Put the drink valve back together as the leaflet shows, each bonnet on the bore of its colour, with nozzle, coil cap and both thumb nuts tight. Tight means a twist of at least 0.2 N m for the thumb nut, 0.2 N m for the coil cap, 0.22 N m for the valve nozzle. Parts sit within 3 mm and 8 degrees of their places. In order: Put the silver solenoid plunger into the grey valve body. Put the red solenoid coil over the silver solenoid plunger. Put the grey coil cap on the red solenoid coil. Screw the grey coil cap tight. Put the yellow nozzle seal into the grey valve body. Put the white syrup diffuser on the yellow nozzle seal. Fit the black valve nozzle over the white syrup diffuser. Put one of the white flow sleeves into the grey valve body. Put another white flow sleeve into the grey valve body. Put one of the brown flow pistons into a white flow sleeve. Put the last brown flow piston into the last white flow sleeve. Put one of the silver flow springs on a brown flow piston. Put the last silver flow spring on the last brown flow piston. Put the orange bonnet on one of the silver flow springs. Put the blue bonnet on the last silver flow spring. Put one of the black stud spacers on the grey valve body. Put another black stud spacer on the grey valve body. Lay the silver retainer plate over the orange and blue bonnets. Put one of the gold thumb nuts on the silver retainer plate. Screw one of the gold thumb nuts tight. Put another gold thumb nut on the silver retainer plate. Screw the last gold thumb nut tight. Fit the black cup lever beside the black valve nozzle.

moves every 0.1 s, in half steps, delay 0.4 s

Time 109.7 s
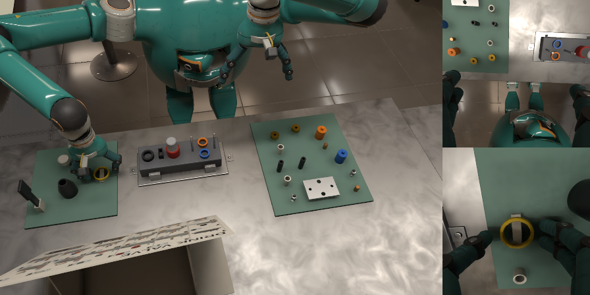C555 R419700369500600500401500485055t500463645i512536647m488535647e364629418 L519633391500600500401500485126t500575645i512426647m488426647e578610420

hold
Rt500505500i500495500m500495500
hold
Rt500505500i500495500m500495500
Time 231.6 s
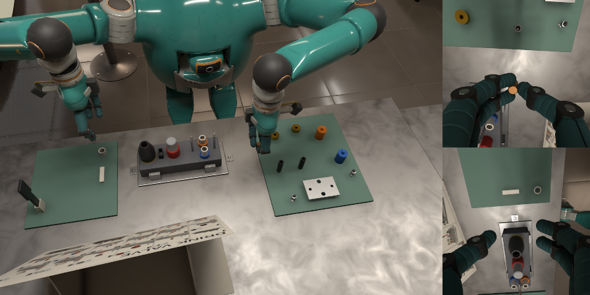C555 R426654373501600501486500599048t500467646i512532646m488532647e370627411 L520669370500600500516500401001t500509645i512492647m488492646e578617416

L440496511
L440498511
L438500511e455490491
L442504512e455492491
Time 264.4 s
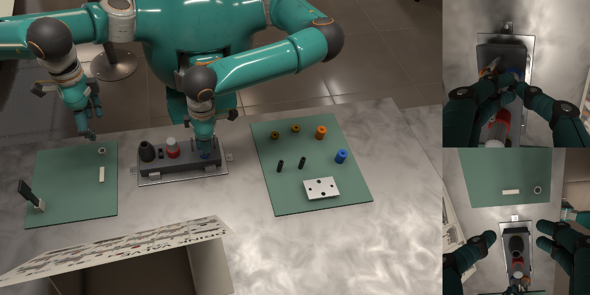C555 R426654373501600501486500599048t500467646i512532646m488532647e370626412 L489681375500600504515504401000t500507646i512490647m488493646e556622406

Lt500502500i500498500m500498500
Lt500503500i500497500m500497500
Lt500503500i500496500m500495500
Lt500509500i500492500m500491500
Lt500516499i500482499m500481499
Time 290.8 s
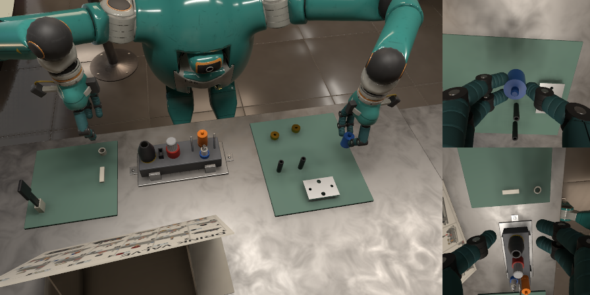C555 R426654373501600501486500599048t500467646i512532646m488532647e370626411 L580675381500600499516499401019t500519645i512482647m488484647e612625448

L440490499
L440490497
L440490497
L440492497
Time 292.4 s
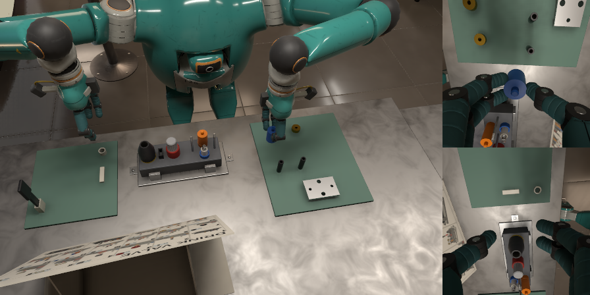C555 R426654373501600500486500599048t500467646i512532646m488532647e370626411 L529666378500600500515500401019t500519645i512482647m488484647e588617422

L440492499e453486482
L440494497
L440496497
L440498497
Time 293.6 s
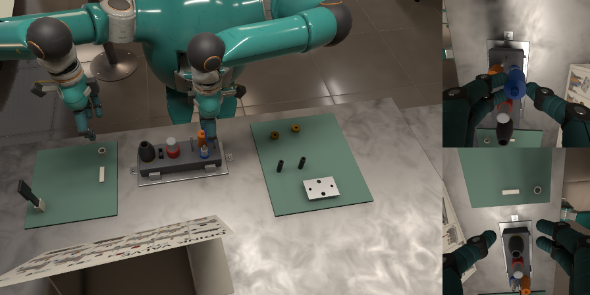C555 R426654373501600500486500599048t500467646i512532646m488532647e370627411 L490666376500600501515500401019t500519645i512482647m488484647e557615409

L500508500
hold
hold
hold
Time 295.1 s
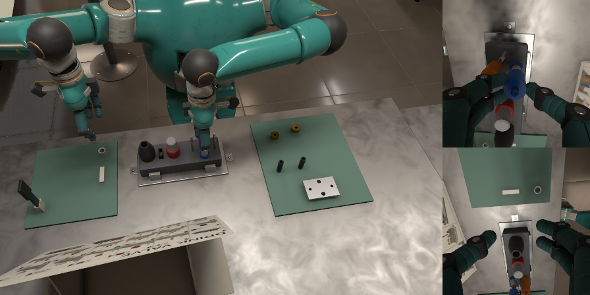C555 R426654373501600501486500599048t500467646i512532646m488532647e370627411 L489673376499600502515503401019t500519645i512482647m488484647e557619408

L502508501
L502508501
L500508500
L500508500
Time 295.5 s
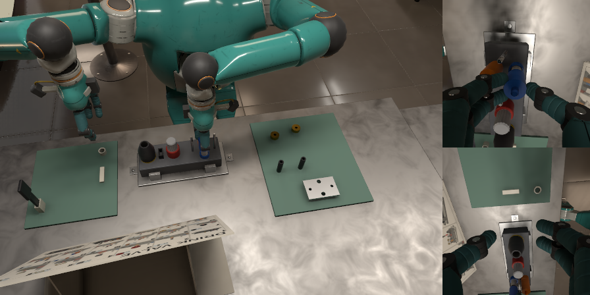C555 R426654373501600501486500599048t500467646i512532646m488532647e370627411 L489675376498600503515503401019t500519645i512482647m488484647e557620407

L500506500
L500506500
L500506500
hold
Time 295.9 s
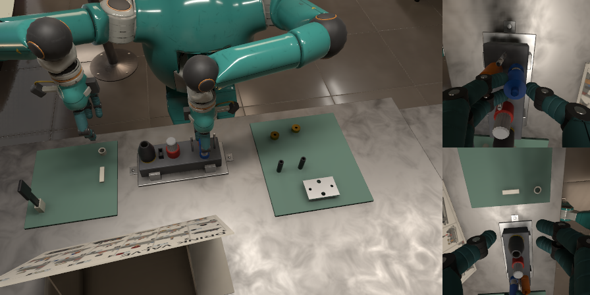C555 R426654373501600500486500599048t500467646i512532646m488532647e370627411 L489676376498600503515503401019t500519645i512482647m488484647e557620407

hold
hold
Lt500497499i500502499m500502499
Lt500501500i500501500m500501500
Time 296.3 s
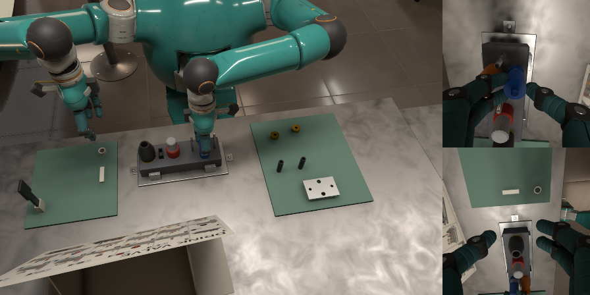C555 R426654373501600501486500599048t500467646i512532646m488532647e370627411 L489678376499600503515503401019t500519645i512482647m488484647e557621407

L500498500t500502500i500498500m500498500
Lt500503500i500497500m500497500
Li500497500m500497500
hold
Lm500497500
hold
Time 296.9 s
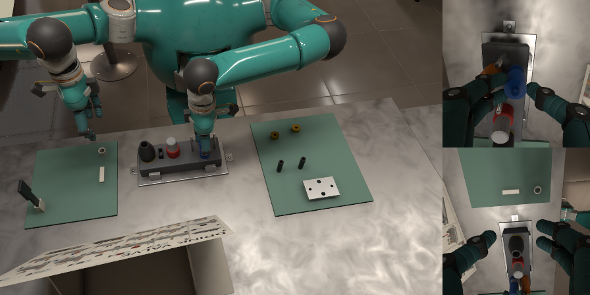C555 R426654373501600501486500599048t500467646i512532646m488532647e370627411 L489678376499600503515503401022t500521645i512481647m488483647e557621407

Lm500499499
hold
L500498500
L500492500
L500484500
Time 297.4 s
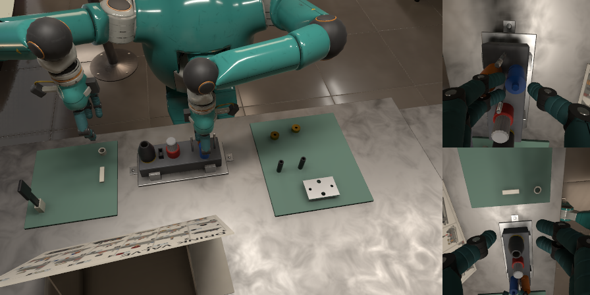C555 R426654373501600501486500599048t500467646i512532646m488532647e370627411 L489677376498600503515503401027t500522645i512479647m488479647e557621407

L500474500
L508466500
L521462498500498500500
L539470497500494500500
L551484497498492499500
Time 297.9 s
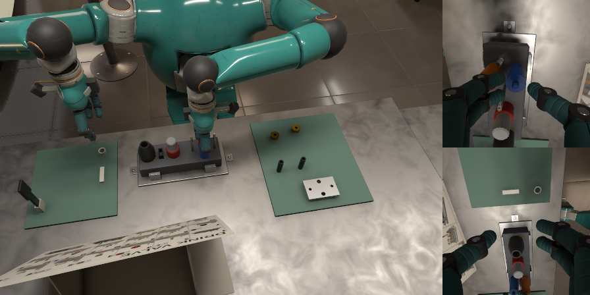C555 R426654373501600501486500599048t500467646i512532646m488532647e370627411 L489676376498600503515503401026t500522645i512479647m488479646e557620407

L557496496498492499500e545492516
L560502495501492498500e547494518
L560504495501492498500
L558508494500492500500
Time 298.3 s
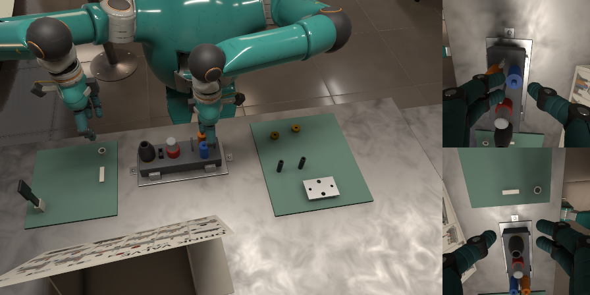C555 R426654373501600500486500599048t500467646i512532646m488532647e370627411 L495668376498600502518503402027t500522645i512479647m488479646e563617410

L557510496498492499500
L557516496498492499500
L558518494501492498500
L559518492501492498500
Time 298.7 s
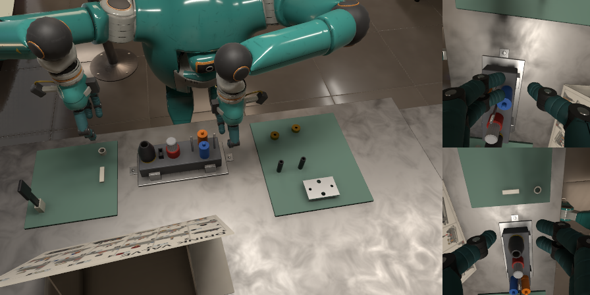C555 R426654373501600501486500599048t500467646i512532646m488532647e370626412 L506668375499600502523502403027t500522645i512479647m488479646e570616413

L556520494498492499500
L556520496498492499500
L557518496501492498500
L558518494500492500500
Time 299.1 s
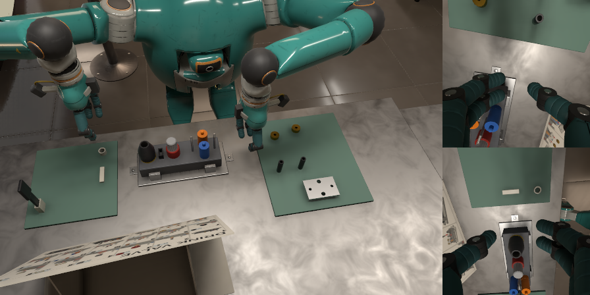C555 R426654373501600500486500599048t500467646i512532646m488532647e370626412 L520672374499600501530501405027t500522645i512479647m488479646e582619418

L552524495498492499500
L543534496498494499500
L528540498500496500500
L513540500
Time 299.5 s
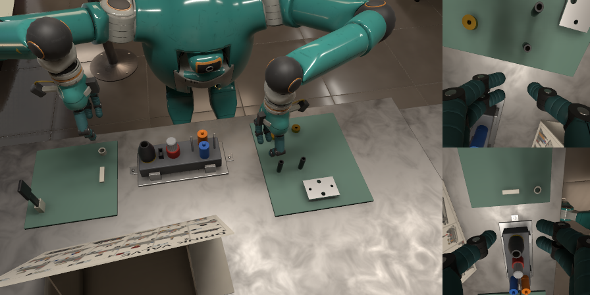C555 R426654373501600500486500599048t500467646i512532646m488532647e370626412 L533676372500600500536500407027t500522645i512479647m488479646e590622422

L502530499
L500520500
L498510499e498496499
L500504500
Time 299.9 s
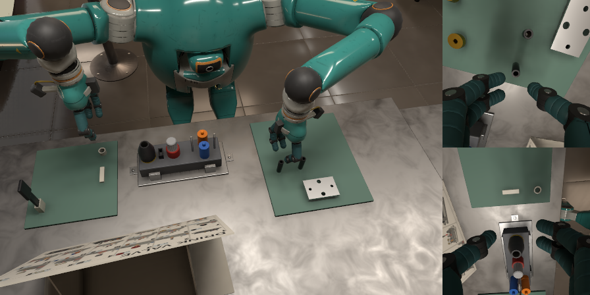C555 R426654373501600500486500599048t500467646i512532646m488532647e370626412 L541682372499600500539500408027t500522645i512479647m488479646e594625424

hold
hold
L500500500
hold
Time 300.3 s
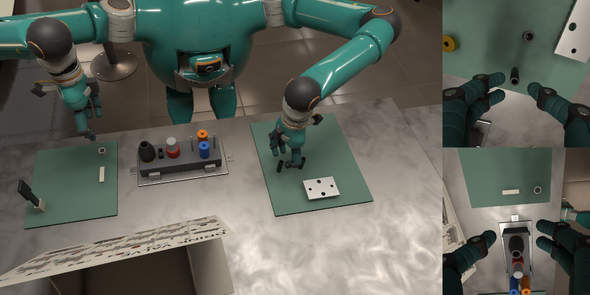C555 R426654373501600500486500599048t500467646i512532646m488532647e369626412 L541687372500600500540500408027t500522645i512479647m488479646e595626424

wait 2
L500502500
L500506500
L498510499
L498510499
L501510498
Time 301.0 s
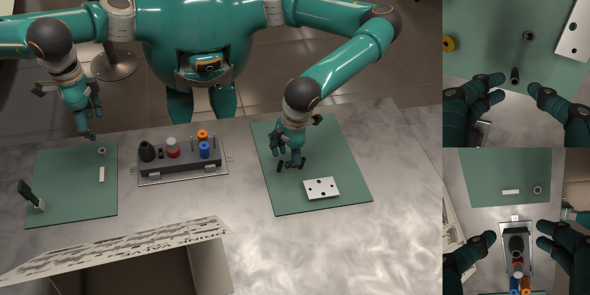C555 R426654373501600501486500599048t500467646i512532646m488532647e369626412 L541687372499600500540500408027t500522645i512479647m488479646e595626424

L501510498
L498510499
L498510499
L500510500501500498500
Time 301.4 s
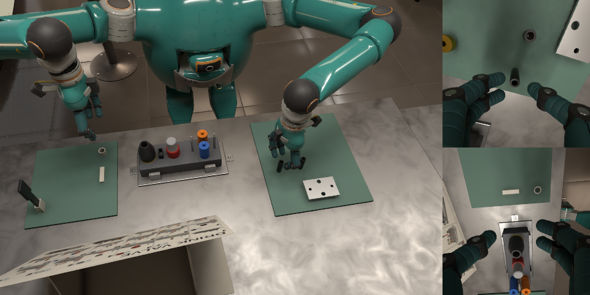C555 R426654373501600500486500599048t500467646i512532646m488532647e369626412 L541689372499600500540500408027t500522645i512479647m488479646e595627424

L500508500
L498508499
L498508499
L500508500
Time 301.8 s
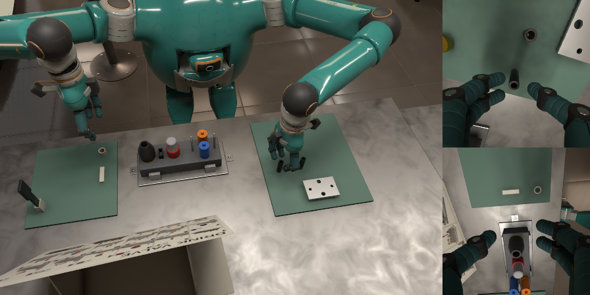C555 R426654373501600500486500599048t500467646i512532646m488532647e369626412 L541691371500600500540500408027t500522645i512479647m488479646e594628423

hold
hold
hold
Lt500495500i500506500m500504500
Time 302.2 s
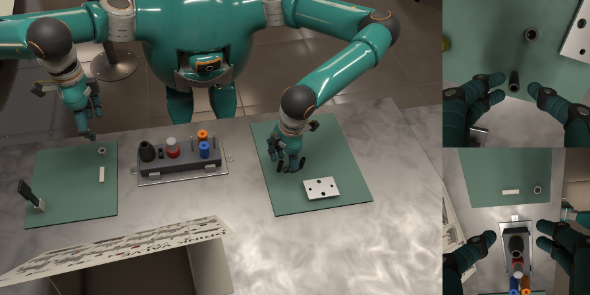C555 R426654373501600500486500599048t500467646i512532646m488532647e369626412 L540693371500600500540500408027t500522645i512479647m488479646e594628423

hold
Lt500495500i500506500m500504500
Lt500495500i500506500m500504500
Lt500495500i500506500m500504500
Lt500495500i500506499m500504500
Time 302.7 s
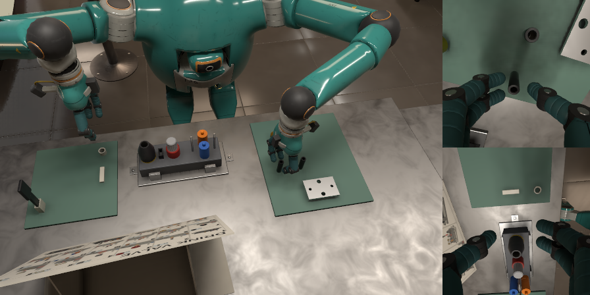C555 R426654373501600501486500599048t500467646i512532646m488532647e369626412 L541694371500600500540500408022t500520645i512481647m488481646e594628423

Lt500495500i500506499m500505500
Lt500495500i500506500
Lt500501500i500501500m500505500
Lt500497499i500501499m500502499
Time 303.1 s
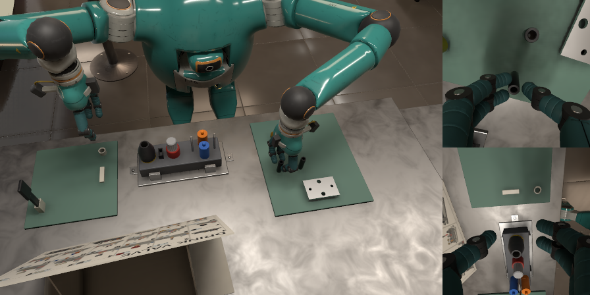C555 R426654373501600501486500599048t500467646i512532646m488532647e369626412 L541694371500600500540500408012t500515645i512488647m488485646e594628423

Lt500495498i500503498m500502499
Li500502499
hold
L500498500i500503499m500503499
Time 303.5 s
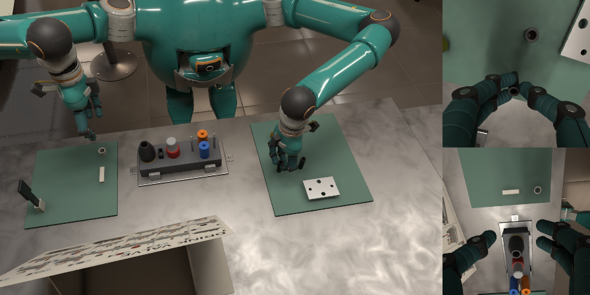C555 R426654373501600500486500599048t500467646i512532646m488532647e369626412 L541694371500600500540500408005t500512646i512492647m488489647e594628423

L500492500
L500482500
L500470500
L498458499
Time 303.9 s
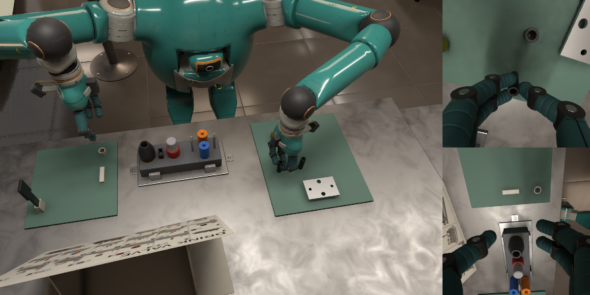C555 R426654373501600501486500599048t500467646i512532646m488532647e369626412 L541694371500600500540500408004t500511646i512492647m488488647e594628423

L498448499
L489444501
L472448504
L457460506
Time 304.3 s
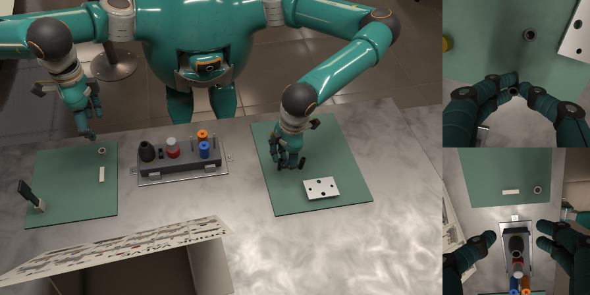C555 R426654373501600501486500599048t500467646i512532646m488532647e369626412 L541689371500600500540500408004t500511646i512492647m488488647e594626423

L448468507
L443472508
L445474509e465478485
L445474509m500504498
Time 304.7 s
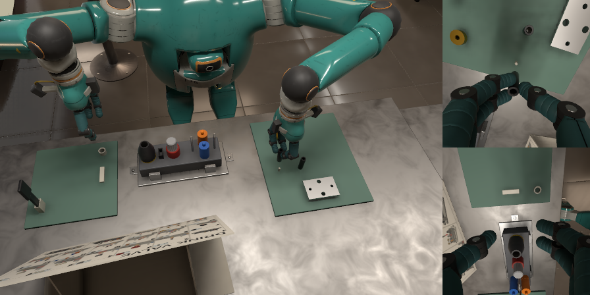C555 R426654373501600500486500599048t500467646i512532646m488532647e369626412 L536677372500600500540500408004t500511646i512492647m488488647e590622422

L443474508
L441474507499502502500
L444474506
L443474508m500502499
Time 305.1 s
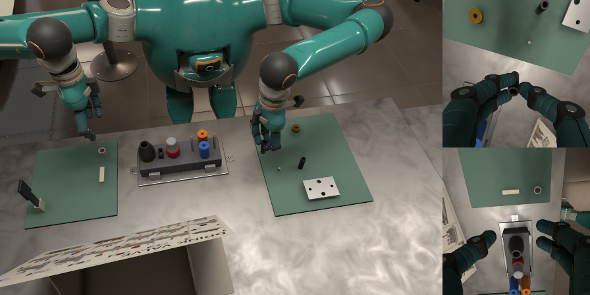C555 R426654373501600501486500599048t500467646i512532646m488532647e369626412 L526672373500600500539500408004t500511646i512492646m488488647e585619419

L441474508
L441476508
L441482507
L439488509
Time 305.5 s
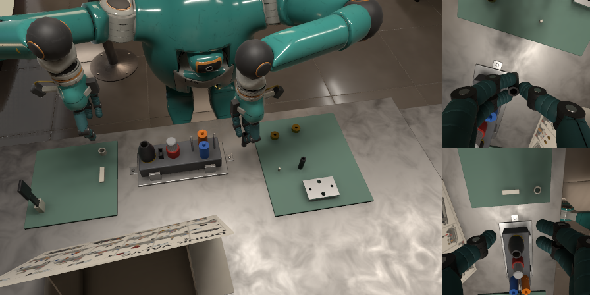C555 R426654373501600501486500599048t500467646i512532646m488532647e369626412 L514666375500600500539500408004t500511646i512492646m488489646e576615416

L439494507
L438498506
L437500508
L445504509
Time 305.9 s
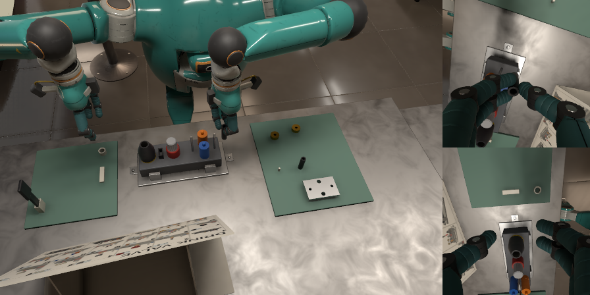C555 R426654373501600501486500599048t500467646i512532646m488532647e369626412 L499661377500600500539500408004t500511646i512492646m488488646e563612412

L458508506
L474512503
L489512501e491498502
L500510500
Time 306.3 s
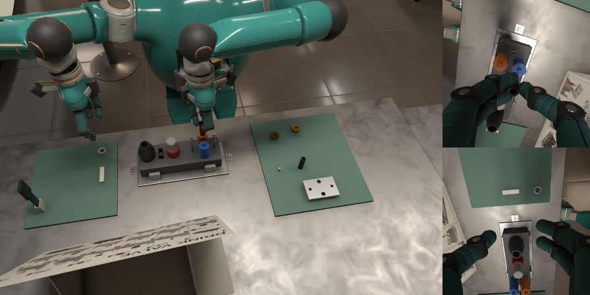C555 R426654373501600501486500599048t500467646i512532646m488532647e369626412 L486661379500600500539500408004t500511646i512492646m488488646e552611410

hold
hold
hold
Lm500503499
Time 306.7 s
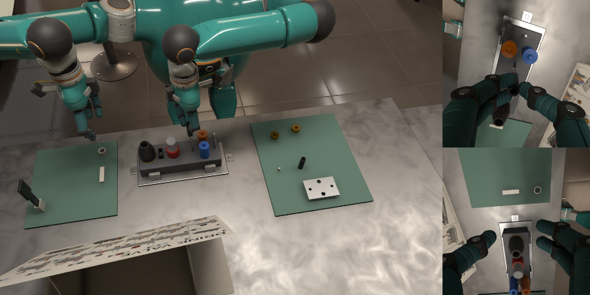C555 R426654373501600501486499599048t500467646i512532646m488532647e370627411 L481663379500600500539500408004t500511646i512492646m488488646e549611410

hold
Lt500495498
hold
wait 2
L500502500
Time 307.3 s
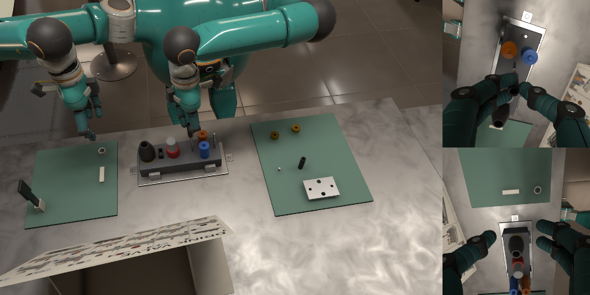C555 R426654373501600501486500599048t500467646i512532646m488532647e370627411 L481663379500600500539500408004t500510646i512492646m488488646e549611410

L502504501499500502500
L502504501
L502504501
L500508500
L500510500
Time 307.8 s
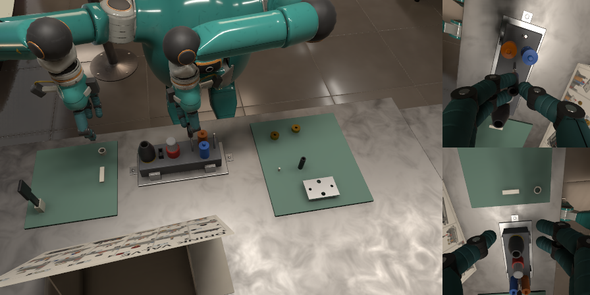C555 R426654373501600501486500599048t500467646i512532646m488532647e370627411 L481664379499600500539500408003t500510645i512492647m488488646e550611410

L500510500
L500510500
L500510500
L500510500
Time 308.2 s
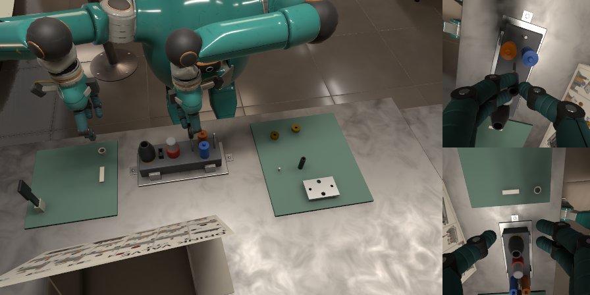C555 R426654373501600501486500599048t500467646i512532646m488532647e370627411 L481665379499600500539500408003t500510645i512492647m488488646e550612410

L500510500
L500510500
L500510500
L500510500
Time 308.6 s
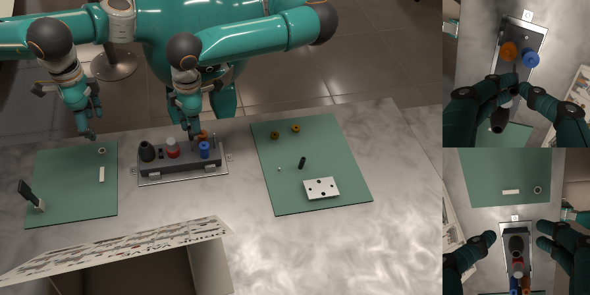C555 R426654373501600500486500599048t500467646i512532646m488532647e370627411 L481667379499600499539500408003t500510645i512492647m488488646e551613409

L500510500
L500510500
L500510500
L500510500
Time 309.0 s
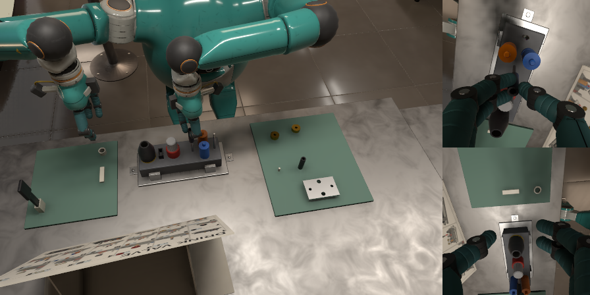C555 R426654373501600500486500599048t500467646i512532646m488532647e370627411 L481669379499600500539500408003t500510645i512492647m488488646e551614409

L500510500
L500508500
L500508500
L500510500
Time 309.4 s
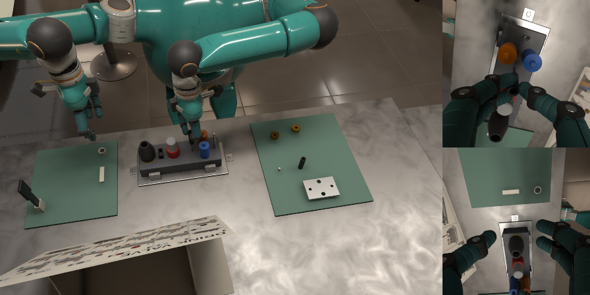C555 R426654373501600500486500599048t500467646i512532646m488532647e370627411 L481671379499600500539500408003t500510645i512492647m488488646e551615408

L500510500
L500510500
L500510500
L500510500
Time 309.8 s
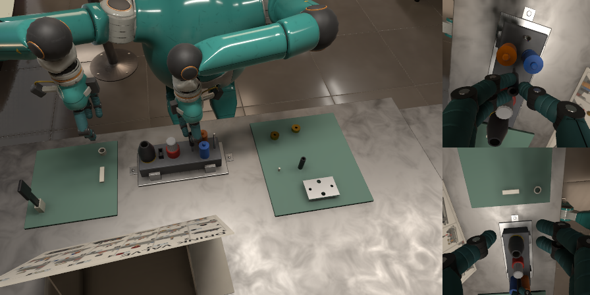C555 R426654373501600500486500599048t500467646i512532646m488532647e370627411 L482674379499600499539500408003t500510645i512492647m488488646e551616408

L500510500i500504498
L500508500
hold
hold
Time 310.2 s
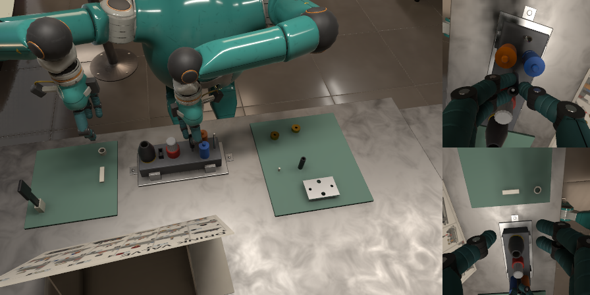C555 R426654373501600501486500599048t500467646i512532646m488532647e370627411 L482676379499600500539500408003t500510645i512492647m488488646e552617408

hold
Lt500498499i500502500m500502500
Lt500500501i500500501m500501500
Lt500502500i500499500m500499500
Lt500503499i500497499m500497499
Lt500504499i500496499m500496499
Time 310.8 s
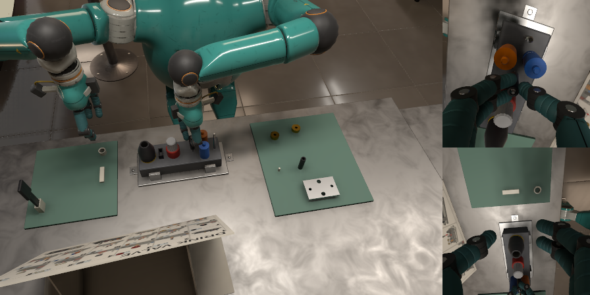C555 R426654373501600500486500599048t500467646i512532646m488532647e370627411 L481677379499600500539500408003t500510645i512492646m488488646e552617407

Lt500506500i500492500m500493500
Lm500495500
Lm500499500
Lm500501500
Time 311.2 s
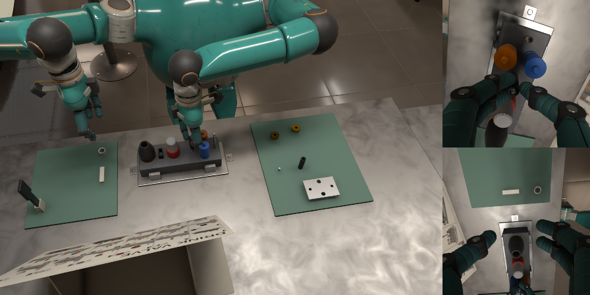C555 R426654373501600501486500599048t500467646i512532646m488532647e370627411 L482677379499600500539500408008t500513645i512490646m488486646e552617407

hold
L500496500m500501501
L500492500
L500482500
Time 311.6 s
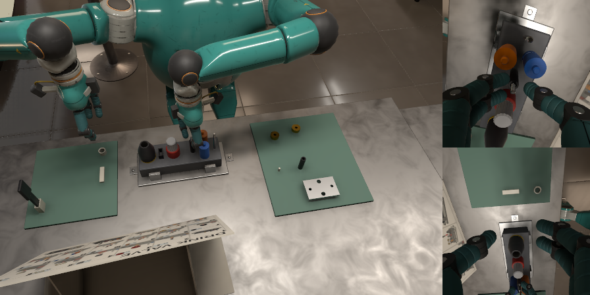C555 R426654373501600501486500599048t500467646i512532646m488532647e370627411 L482677379499600500539500408019t500518646i512483646m488482646e552617407

L500472500
L509466498
L528466498502504501500
L545474497500508500500
L555488498500510500500
